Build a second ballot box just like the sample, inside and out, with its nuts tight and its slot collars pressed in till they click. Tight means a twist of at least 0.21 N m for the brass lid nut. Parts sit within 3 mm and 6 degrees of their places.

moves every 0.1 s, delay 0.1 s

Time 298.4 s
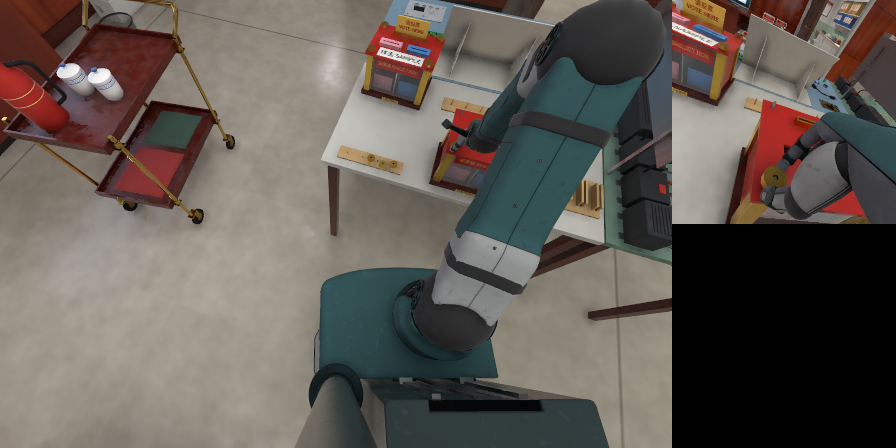C566 R590676395485597518563495578013t516527624i515565625m507545563e566551321 E500566

R499497503501484485500t499495500i500505500
R498497505502484483500t499484499i500517500m500499505
R497498506503486484500t500483499m500498507
R496500507503489487500i500510500m499498507
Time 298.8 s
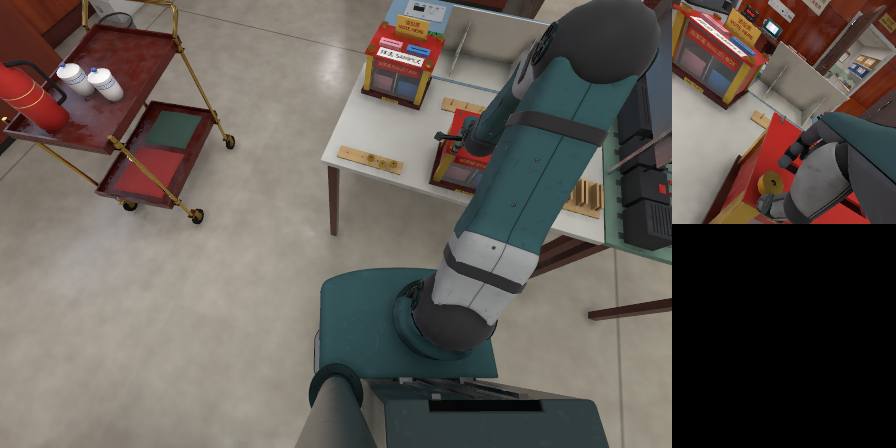C566 R590675397505598520540480589034t515513624i515579625m507543567e565551322 E500566

R494500512502493494500t500497500m499500506
R492500517t500502500
R496500518501499501500t500503501m500501503
R501500517t500503501
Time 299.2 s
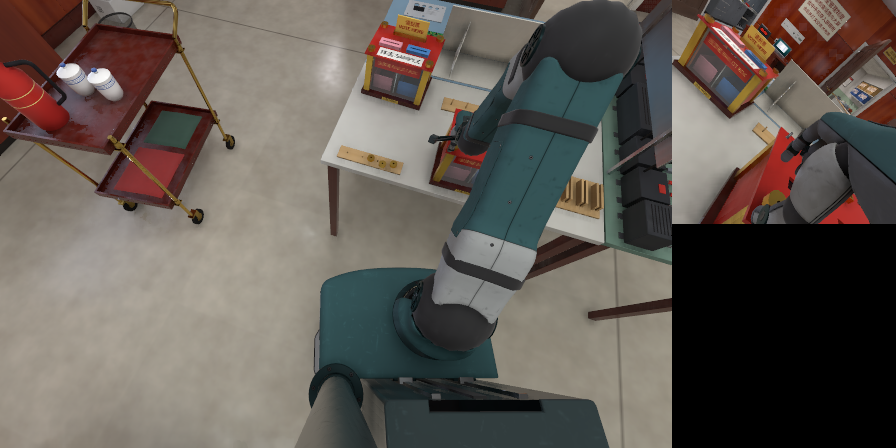C566 R588675402509597522533476591040t516508624i515582625m506543573e564553324 E500566

R508500514500500500500t499505500
R513500509499501499500t497506500
R516500501499501498500
R516500495500501497500t492503500
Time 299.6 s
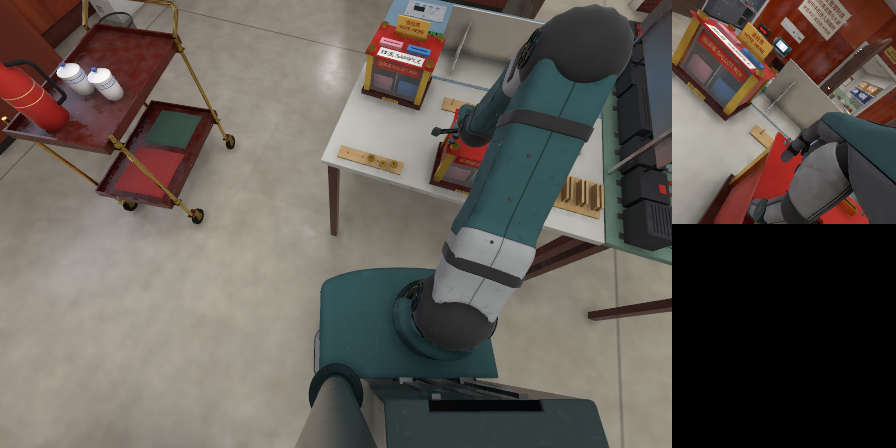C566 R593675407510597522534476591032t522516624i515582625m506544574e566555325 E500566

R511500489499500498500t490498500
R505501485499500498500t492494500
R498502485t495492500
R493501487500500500500t499492500
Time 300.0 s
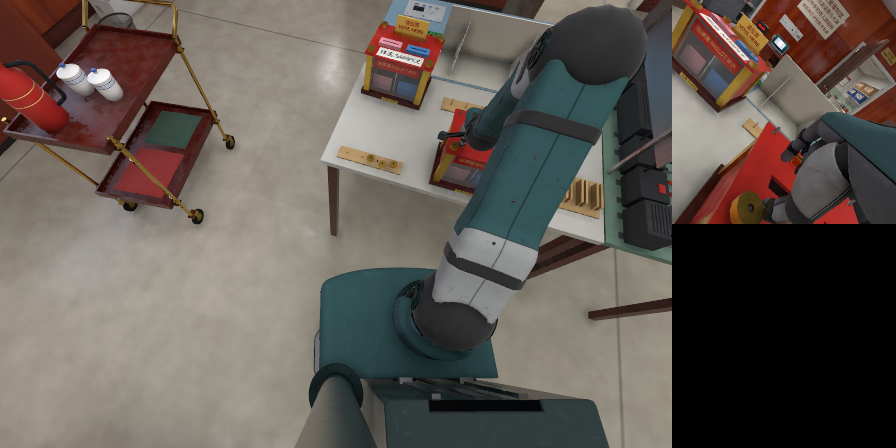C566 R596675402513597521533476591032t510516624i515582625m506544574e567554324 E500566

R489501492500500501500t501492500
R486500497501500502500t504494500
R486500504501500502500t506497500
R489500509501499502500t507501501
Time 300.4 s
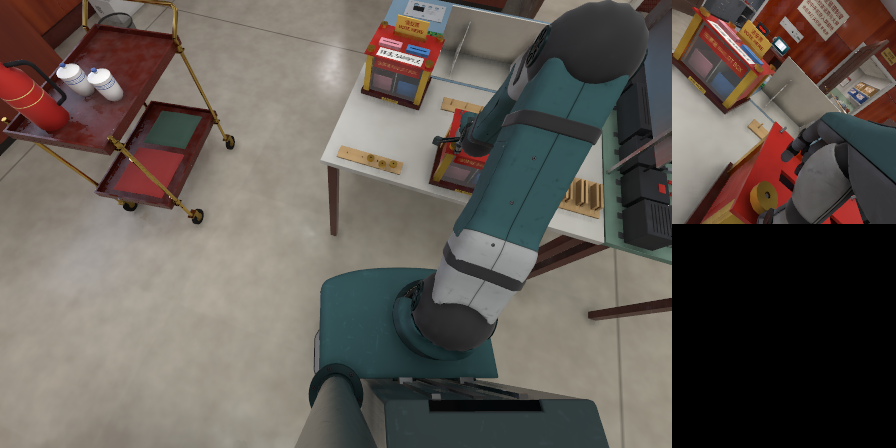C566 R590675401510597522533476591043t510505624i515582625m506544574e565553324 E500566

R494500513500500502500t507504501
R500500515t505508501
R507500514t505511501
R512500510500500499500t501511500
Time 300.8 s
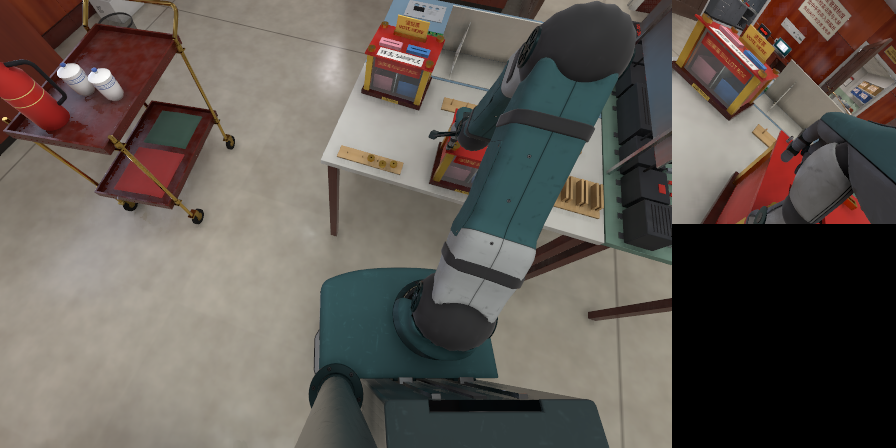C566 R590676406508597522534477591042t520506625i515582625m506544574e565555325 E500566

R515500503500500498500t498510500
R516500496500500497500
R512501490499500497500t491502500
R507501486499500498500t489495500
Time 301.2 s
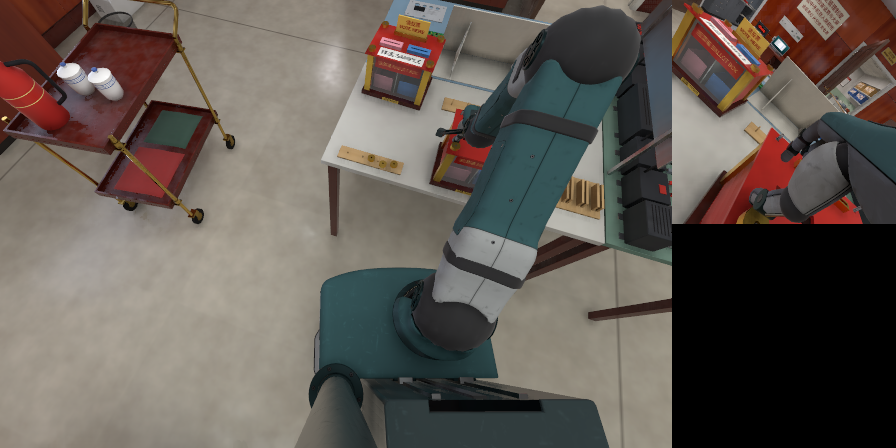C566 R596675405512597521533476591025t522523624i515582625m506544574e567555324 E500566

R499502485t489490500
R492502487500500500500t492487500
R487502491500500501500t496486500
R485501496501499502500t501488500
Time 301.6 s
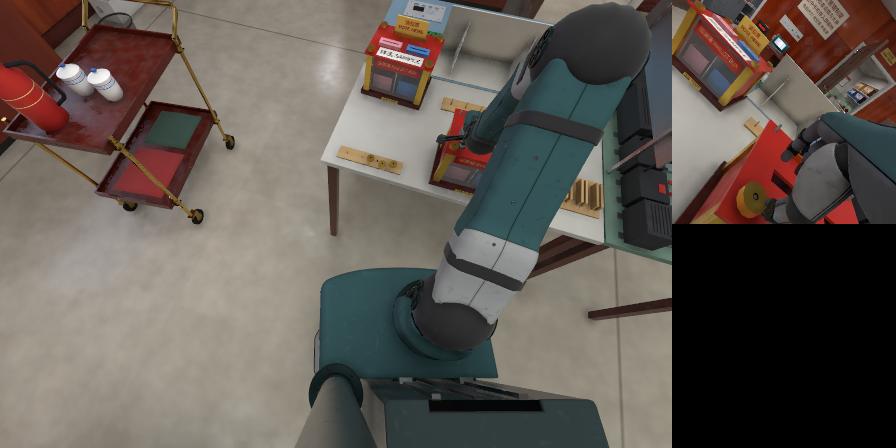C566 R594675400512597521533476591034t507513623i515582625m506544574e566553323 E500566

R486500504501499502500t505492500
R488500509501500503500t507497501
R494500513t507501501
R501500515t507505501
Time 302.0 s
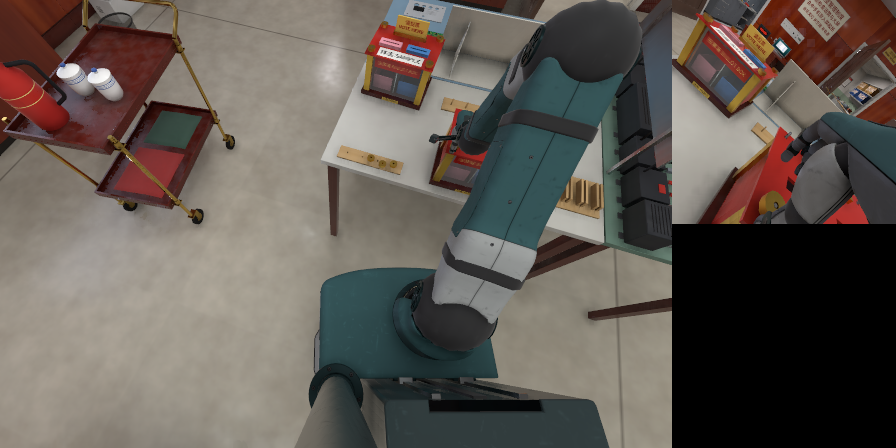C566 R589675403508597522533476591046t512502624i515582625m506544574e564554325 E500566

R507500514t505508501
R512500510500500499500t501511501
R515500503500500498500t498513500
R516500497500500497500t494512500
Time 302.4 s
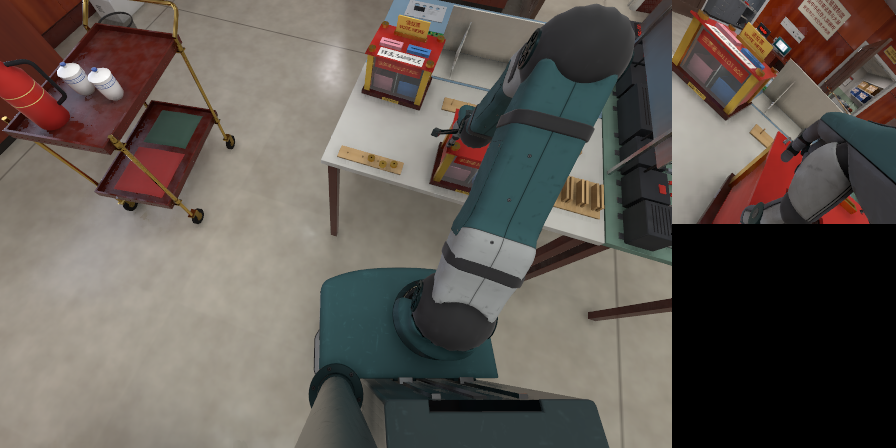C566 R593675406510597522534476591039t528509624i515582625m506544574e566555325 E500566

R514500491499500497500t490508500
R507502486499500498500t488499500
R498502486t489493500
R491502488t490489500
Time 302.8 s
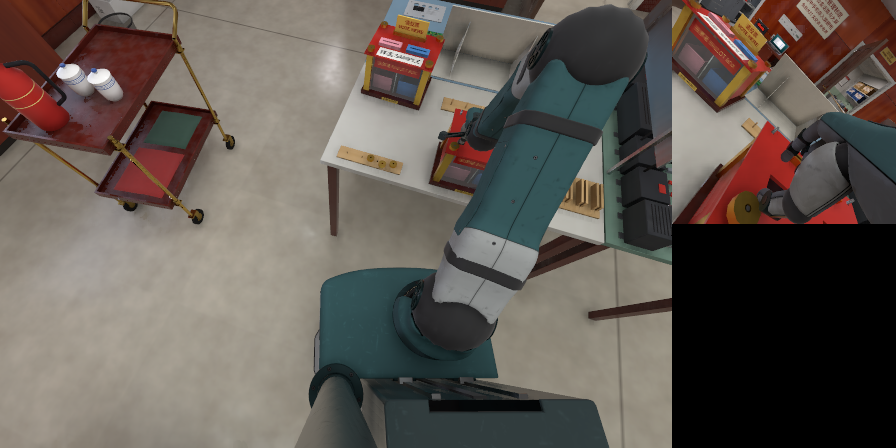C566 R596675402512597521534476591025t515523623i515582625m506544574e567554324 E500566

R487502492500499501500t494487500
R485501496500499502500t499487501
R486501503501500503500t504490501
R487501509501500503500t508495501
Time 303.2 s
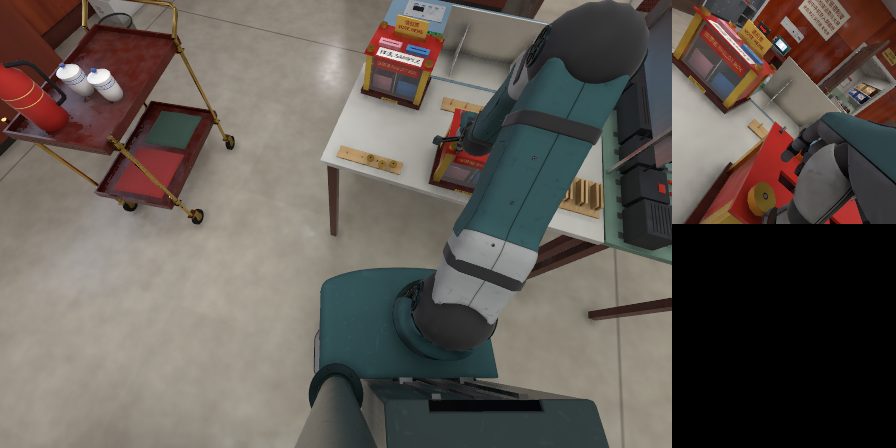C566 R591675401510597522533476591041t504507623i515582625m506544574e565553324 E500566

R493500513t511500501
R501500515t511505501
R508500514t507508501
R512500510500500499500t502510501
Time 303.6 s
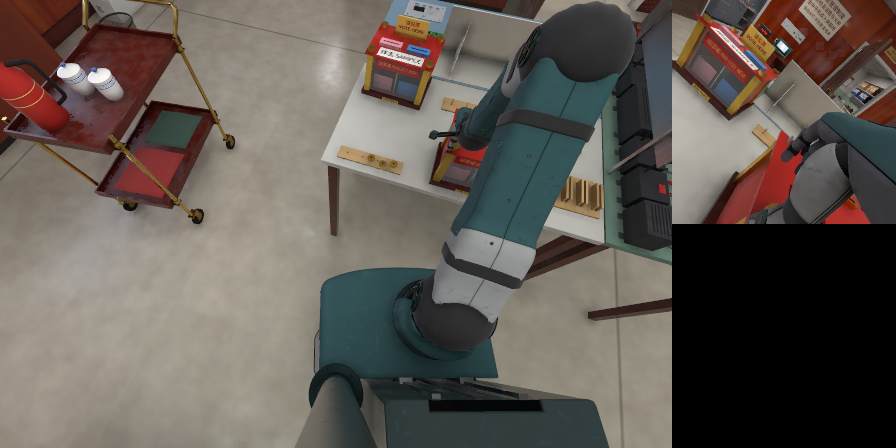C566 R590675406508597522533477591046t520502624i515582625m506544574e565555325 E500566

R515500503500500498500t499511501
R516500497500501497500t493511500
R513500491t489507500
R508502487499500498500t487499500
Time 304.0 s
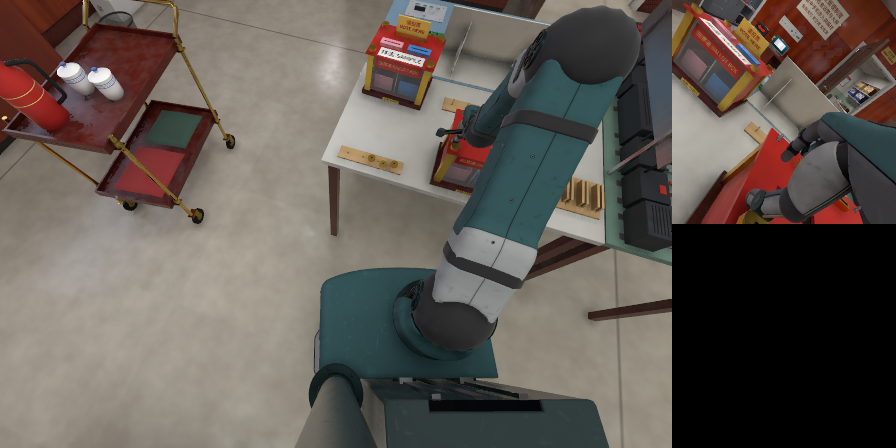C566 R596675405511597522534476591027t523521624i515582625m506544574e567555324 E500566

R502502490t490493500
Rt492490500
Rt496491500
Rt498492500
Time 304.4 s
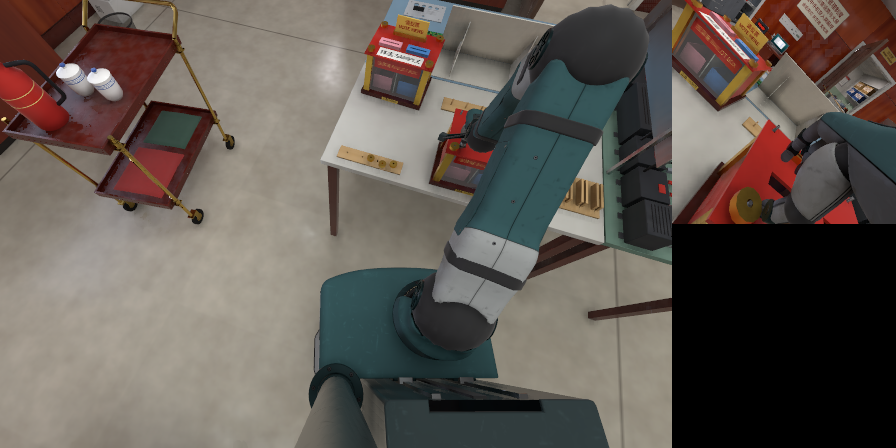C566 R597675403513597521534476591034t511514624i515582625m506544574e567555324 E500566

R500500500t500494500
Rt502496500
Rt503498500
R499500500t504499500
Rt505500501
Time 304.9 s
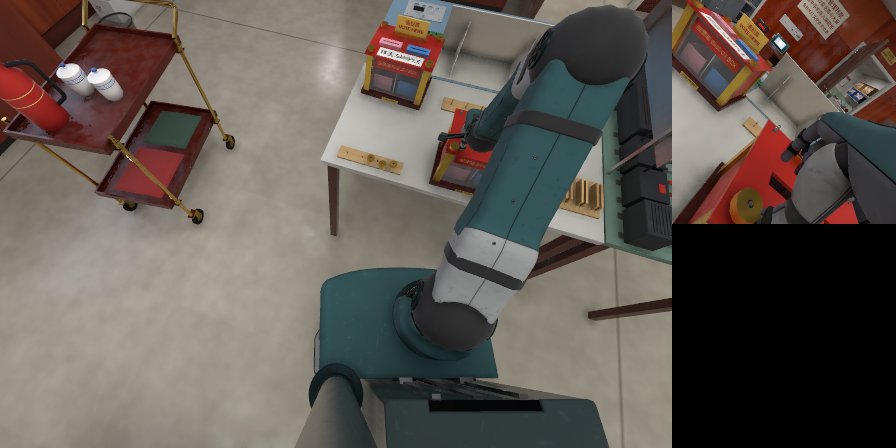C566 R596675403512597521533476591039t510509624i515582625m506544574e567555324 E500566

Rt506500501
R500500500500500500500t507501501
Rt508501500
R498500497t509501500
R495500492t509502500
R491500491501500501500t510501501
